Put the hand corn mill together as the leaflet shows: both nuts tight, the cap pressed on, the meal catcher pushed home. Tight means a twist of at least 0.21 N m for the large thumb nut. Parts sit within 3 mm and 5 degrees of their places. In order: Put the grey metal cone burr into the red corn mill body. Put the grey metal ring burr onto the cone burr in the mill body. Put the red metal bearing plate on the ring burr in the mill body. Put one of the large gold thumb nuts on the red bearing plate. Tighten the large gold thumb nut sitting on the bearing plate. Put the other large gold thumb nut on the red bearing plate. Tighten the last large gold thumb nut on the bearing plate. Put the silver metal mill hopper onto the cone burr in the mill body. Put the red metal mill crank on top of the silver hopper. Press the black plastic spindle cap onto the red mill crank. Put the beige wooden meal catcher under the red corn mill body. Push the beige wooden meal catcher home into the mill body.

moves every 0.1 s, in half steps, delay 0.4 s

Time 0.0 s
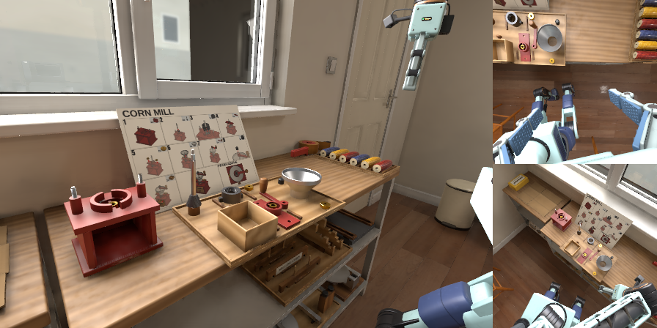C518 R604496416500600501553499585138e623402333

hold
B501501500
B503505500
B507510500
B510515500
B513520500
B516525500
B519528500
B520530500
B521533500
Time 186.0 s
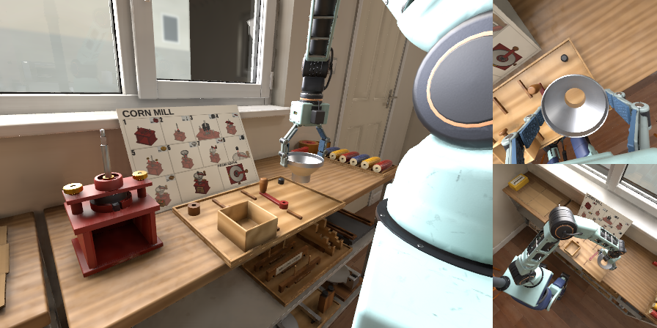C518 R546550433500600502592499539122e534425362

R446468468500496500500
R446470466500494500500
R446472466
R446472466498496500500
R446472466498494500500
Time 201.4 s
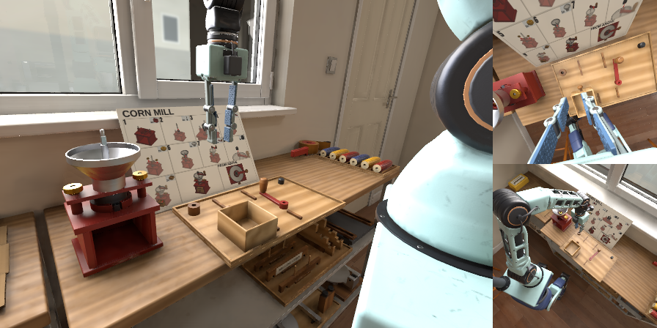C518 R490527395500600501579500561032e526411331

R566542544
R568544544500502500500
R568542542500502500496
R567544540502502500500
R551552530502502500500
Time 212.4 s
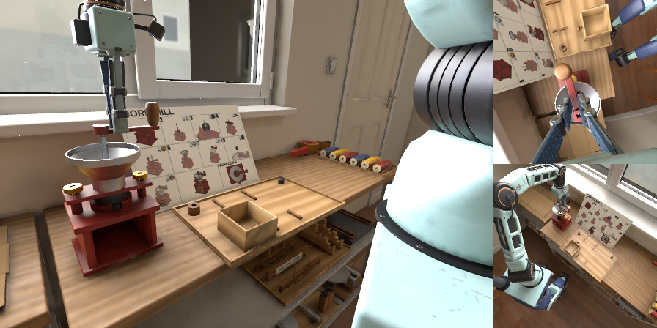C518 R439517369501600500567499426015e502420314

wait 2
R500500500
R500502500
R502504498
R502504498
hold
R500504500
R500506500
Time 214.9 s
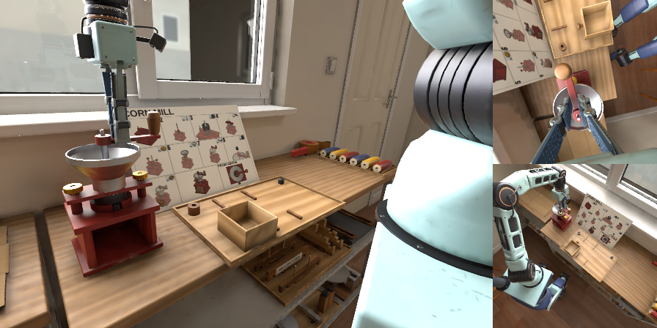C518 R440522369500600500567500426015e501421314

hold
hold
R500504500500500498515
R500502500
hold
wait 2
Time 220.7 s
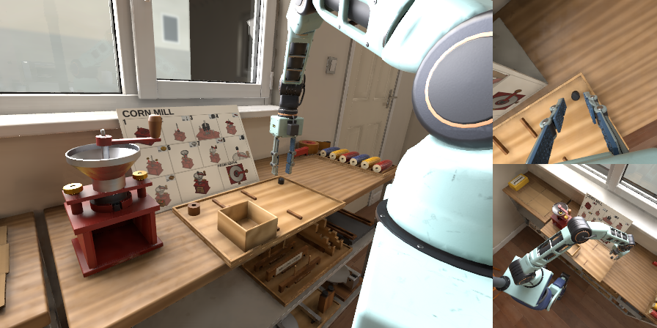C518 R535569457500600501592499539038e530452383

R500514500
hold
R500502500
R500500500500500500466
hold
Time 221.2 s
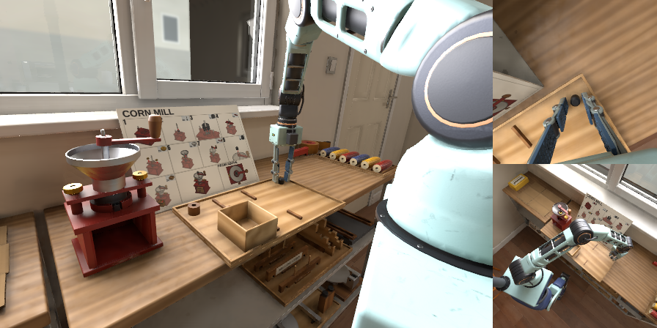C518 R535575457500600501592499539034e530455384

hold
hold
hold
hold
hold
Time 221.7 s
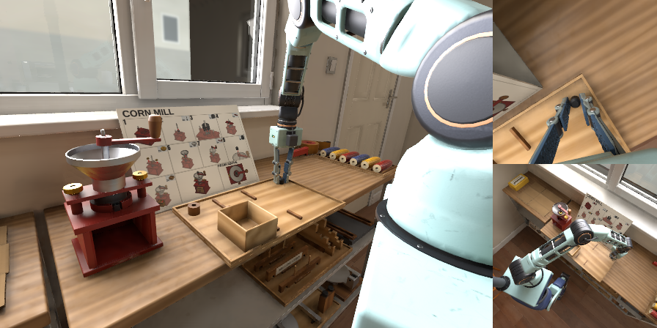C518 R535576458500600501592499539021e530456385

hold
R500484500
R500466498
R500448498
R497440494
R489434484
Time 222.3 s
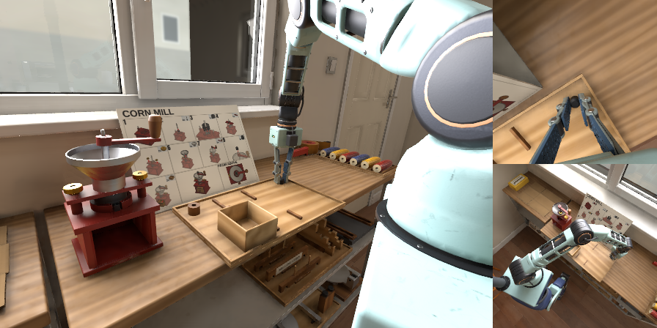C518 R535576457500600501592499539020e530455384

R479432473
R472434464
R467442459
R462444455
R460444454
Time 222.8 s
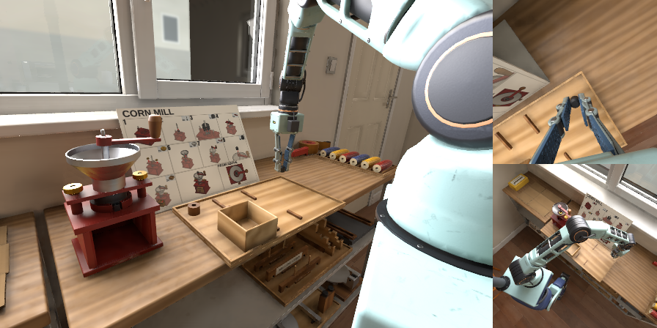C518 R534562456500600501592499539020e530447380

R460442454
R460444454
R458446452
R456448452
R451454449
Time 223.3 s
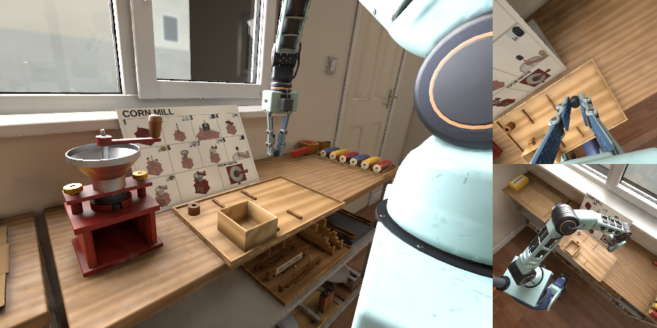C518 R524544443500600502592499539020e526430364

R451458445
R450462443
R448462442
R448462444
R451464445
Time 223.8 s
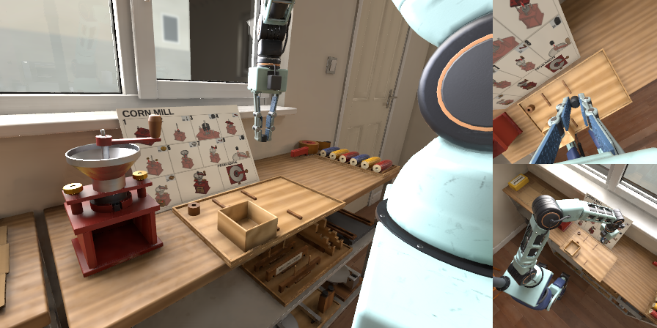C518 R513531431500600501592499539020e524421352

R448464444e497482456
R446466442
R446468442
R450466441
R452464441
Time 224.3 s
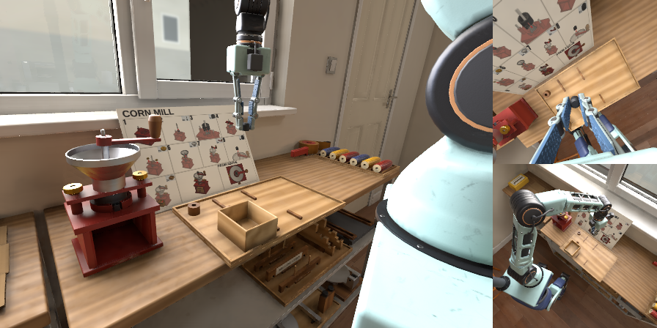C518 R498519414500600501592499539020e525413336

R452464441
R451466445
R449468446
R445474446
R441478449
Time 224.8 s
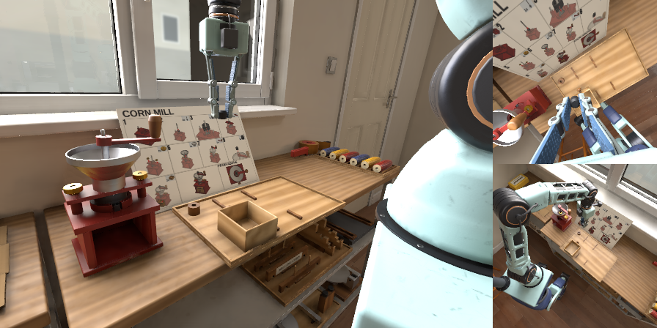C518 R483510398500600501592499539020e527409326

R438488453
R434498456
R429502461
R425504463
R423506462
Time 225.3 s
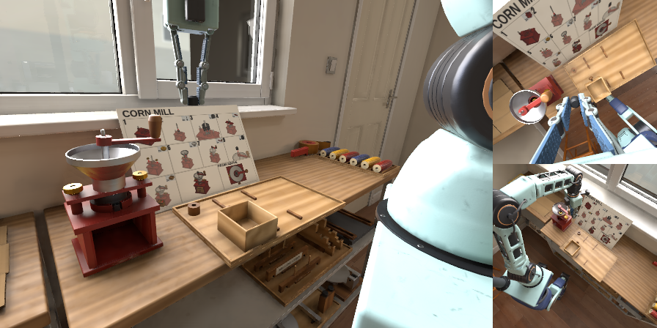C518 R470503384500600501592499539020e527408321

R425508462
R431514464
R438520469
R454526477
R467528483
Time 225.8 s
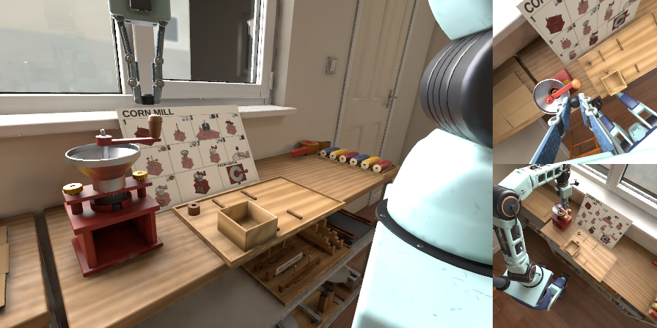C518 R450503373501600501592499539020e517412320

R480524491
R487518494
R493510497
hold
hold
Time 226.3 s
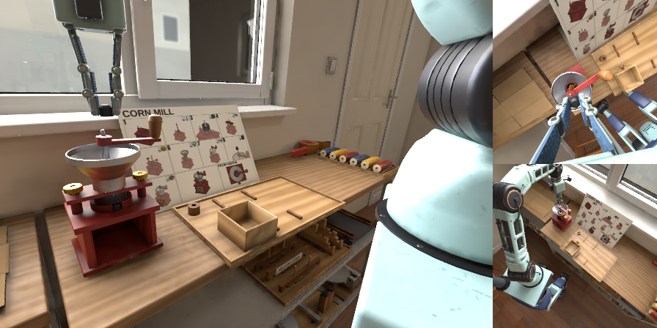C518 R435509365501600501592499539020e507418320

hold
R502504502
R504506501
R502508502
R500508500
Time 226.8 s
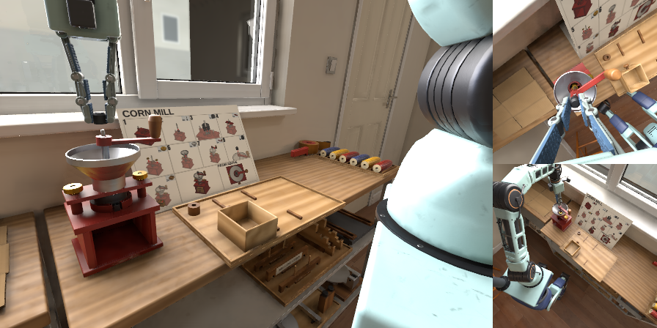C518 R434511365500600501592499539020e506418320

R500510500
hold
R502502500
hold
R500500500
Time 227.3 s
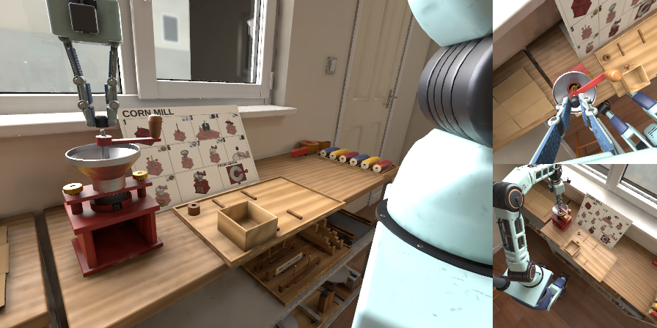C518 R434513365500600501592499539020e506418320

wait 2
R498502500
hold
R498502500
R500504500
hold
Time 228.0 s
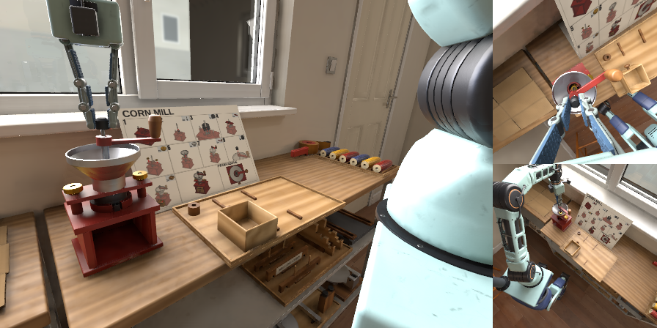C518 R434514365500600501592499539020e506418320

hold
hold
hold
R498502498
R498504500
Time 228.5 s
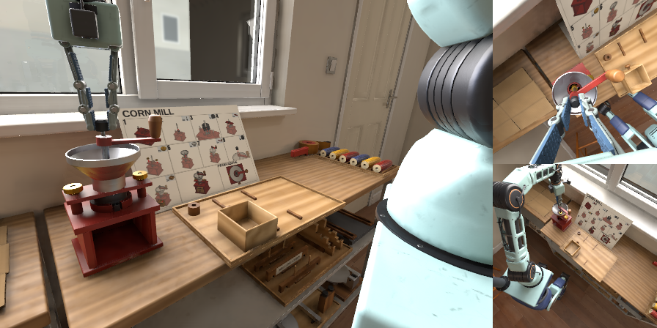C518 R434515365500600501592499539020e505418320

R498506500
R500506500
R500506500
R500504500
R500504498
R500506498
R500506500
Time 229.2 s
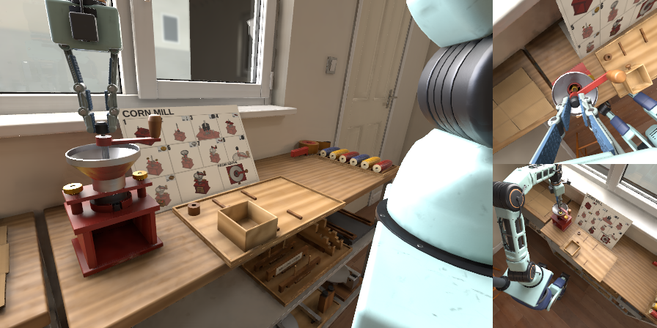C518 R434516365500600501592499539020e505419320

hold
hold
hold
R500502498
hold
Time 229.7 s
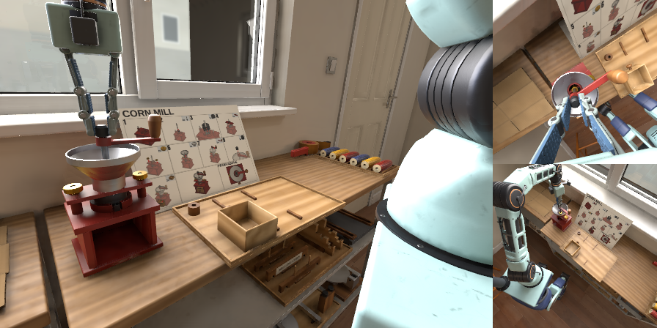C518 R434517365500600501592499539020e504419320

R500504500
R500506500
R500508500
R500510500
R500512500
R500514500
R500516498
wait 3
R502518500
R502520500
hold
R500522498
hold
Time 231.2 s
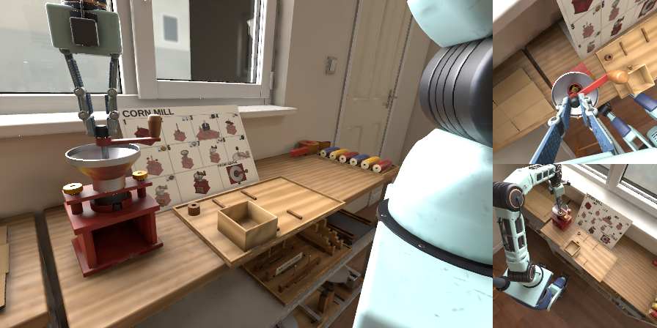C518 R434517365500600501592500539020e504419320

hold
hold
R500518500
R500514500
R500510500
R500506500
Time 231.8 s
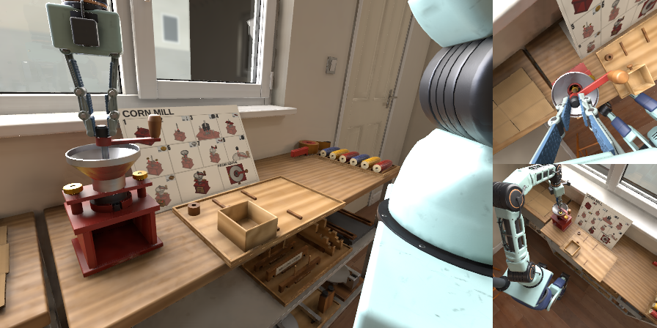C518 R434517365500600501592500539020e504419320

R500502500
R500498498
R500498498
R500496500
R500496500
R500494500
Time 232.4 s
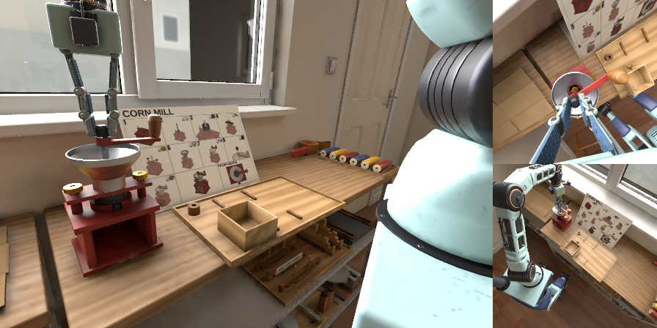C518 R434517365500600501592499539020e505419320

hold
hold
hold
hold
hold
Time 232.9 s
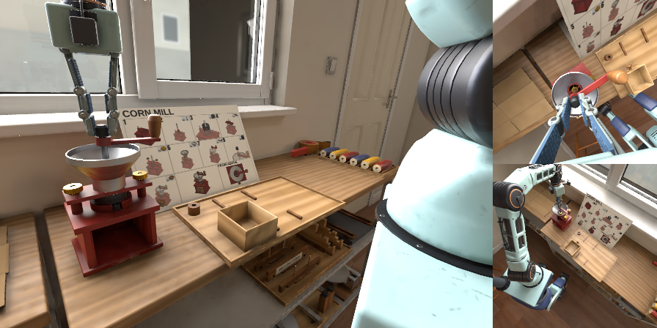C518 R434517365500600501592499539020e505419320

R502496500
R502494500
hold
R502494498
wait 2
R502496500
R502500500
R502504500
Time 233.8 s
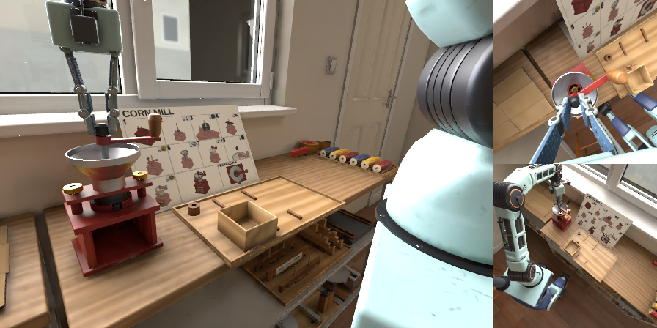C518 R434517365500600501592499539020e505419320

R502508500
R500508500
R500512500
R500514500
R502518500
R502520498
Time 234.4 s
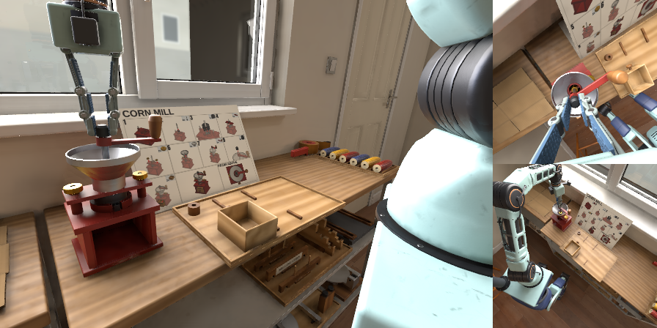C518 R434517365500600501592500539020e505419320

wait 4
R500516500
R500512498
R500506498
R502504500
R502502500
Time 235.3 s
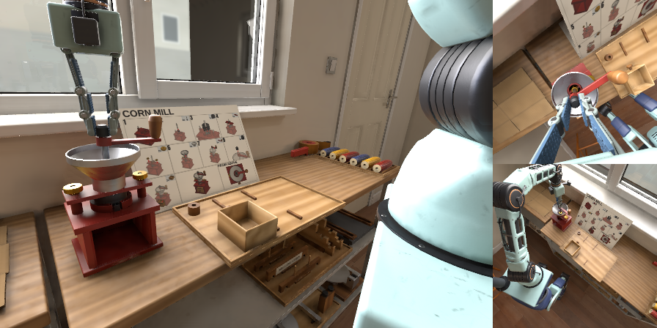C518 R434517365500600501592500539020e505419320

hold
hold
hold
R500502498500500498520
hold
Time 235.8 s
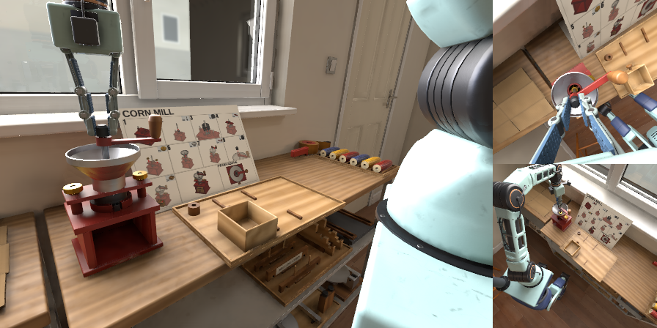C518 R434517365500600501592500539020e505419320

R500502500
hold
hold
hold
hold
R500492500
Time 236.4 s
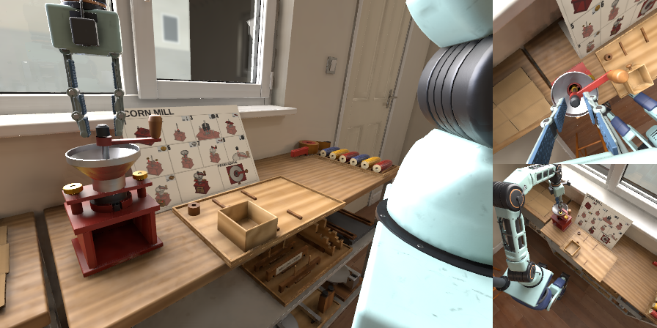C518 R434517365501600501592499539040e504419320

R500484498500500500496
R500476498
R500474500500500500485
R500480500
R500488500
hold
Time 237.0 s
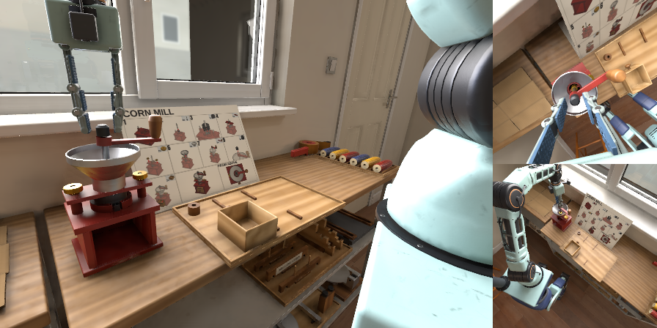C518 R434515365501600501592499539036e505419320

hold
R500500500500500500476
hold
hold
hold
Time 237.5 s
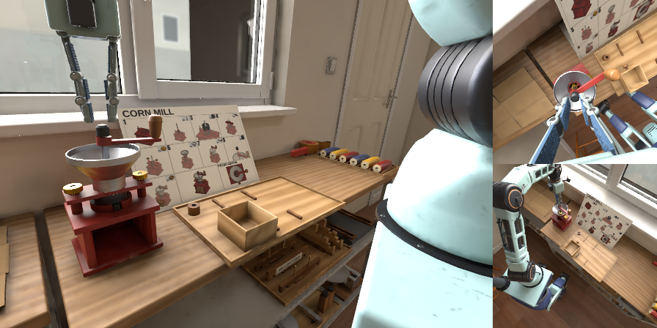C518 R434511365501600501592499539024e506418320

hold
R500504500
R500508500
R500510500
R500510500
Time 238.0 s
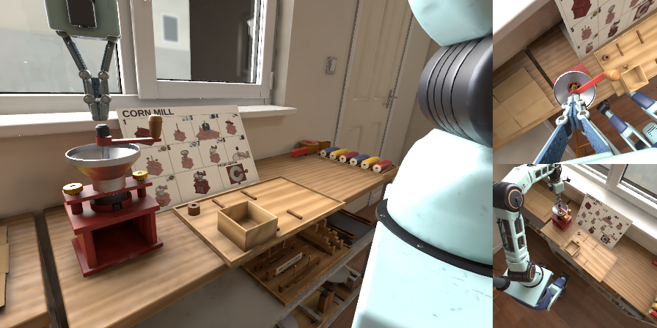C518 R434511365501600501592499539000e506418320

hold
hold
hold
R500502500
R500506500
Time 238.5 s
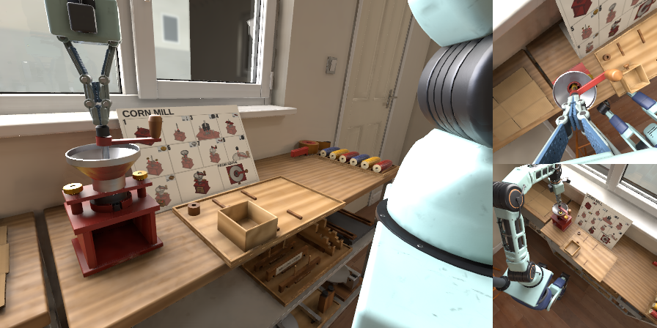C518 R434513365501600501592499539000e506418320

R500508500
R502510500
R502514500
R502518500
R500520500
R500524500
R502526500
R502530500
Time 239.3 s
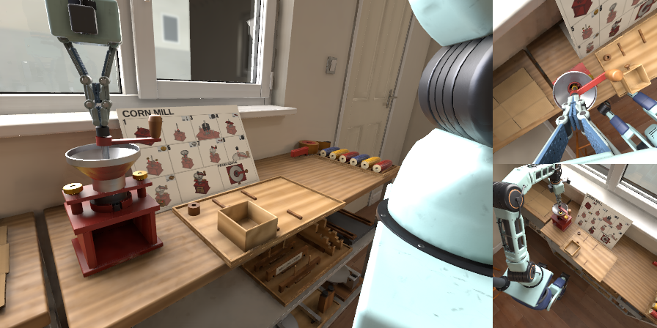C518 R434513365500600501592500539000e506418320

R502532500
R500534500
hold
hold
hold
R502516500
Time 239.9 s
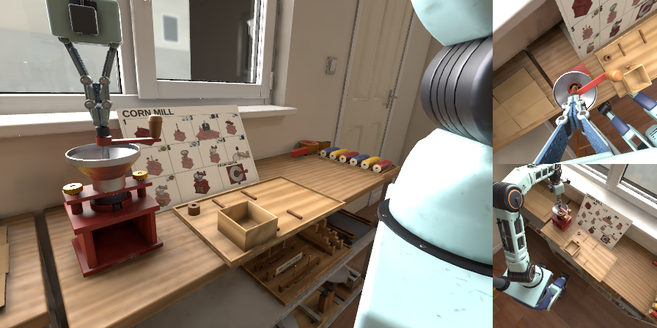C518 R434513365499600502592500539000e506418320

R502494500
R502466500
R502438500500502500508
R511444502500512500500
R519464507502524500513
R528484508502532500500
R532492507502534500506
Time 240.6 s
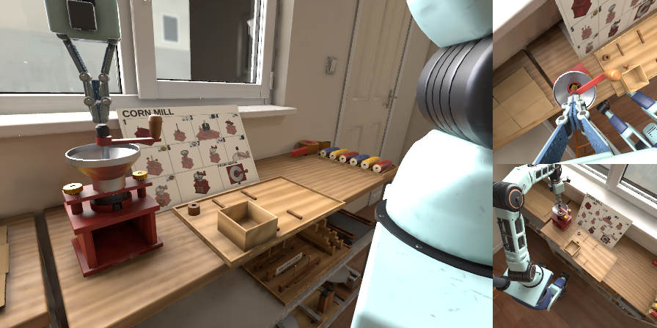C518 R434508365501600501592499539000e507417320

R534496509502536500500
R532496509502536500505
R532496511502536500500e514492486
R530494511502536500506
R532494509502536500500
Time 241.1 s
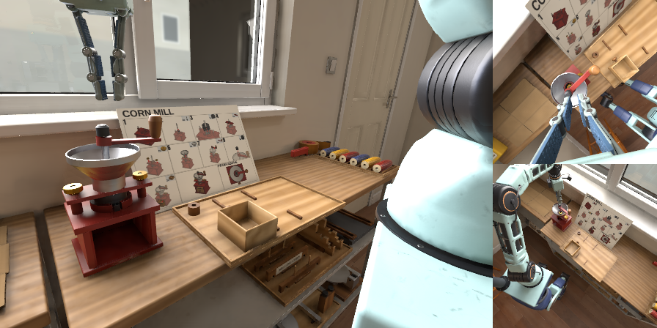C518 R440501366501600502598499518022e512414318

R534496511502536500506
R534498509502536498500
R532498509502536498505
R530500509504536497500
R532502511504536497505
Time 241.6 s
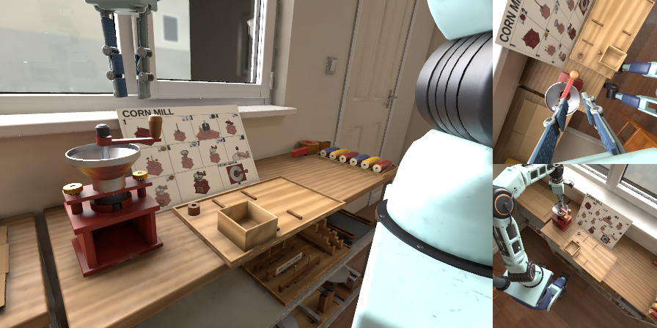C518 R450500369501600504598499480037e518410315

R530506511504534497500
R531508515503534495506
R532510513503536493500
R532510513503536495505
R532510513503534495500
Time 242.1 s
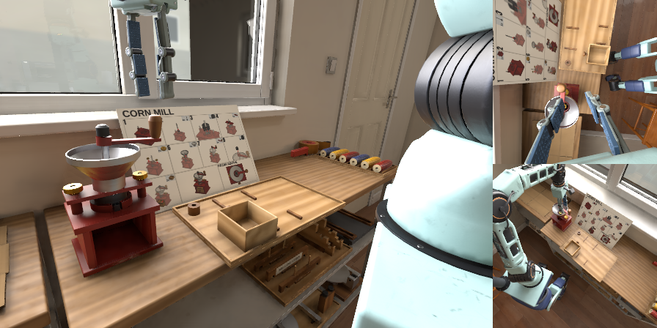C518 R459500371505600505585499447054e522409313

R535510515503534495505
R532510513501536496500
R532510513503536495505
R532512513503536493500
R531510513503534493505
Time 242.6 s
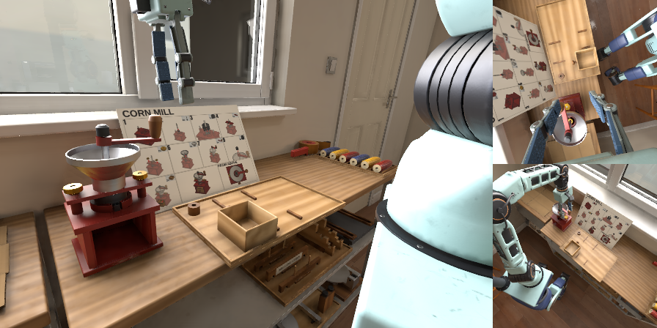C518 R468502375511599506563498422071e522409313

R531510513503534495500
R532508513503536495505
R531508513503536495500
R531510513503534493503
R526514510501534494500
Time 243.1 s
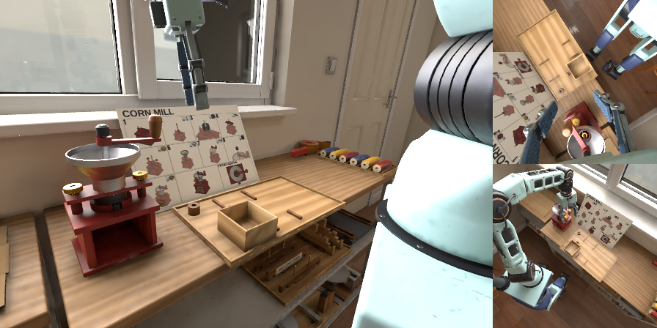C518 R476505378517599504536497407089e521409314

R520518509499534494503
R516520510497536494500
R516520510497536496504
R517520507499534496500
R517520507499534494500
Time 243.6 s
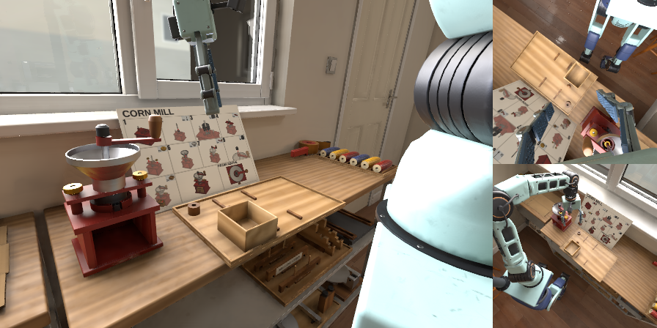C518 R484508381522597498499499400101e516411315

R515520508497536494503
R516520510497536494508
R518520509497534494500
R515520508497534496500
R513520508499534496503
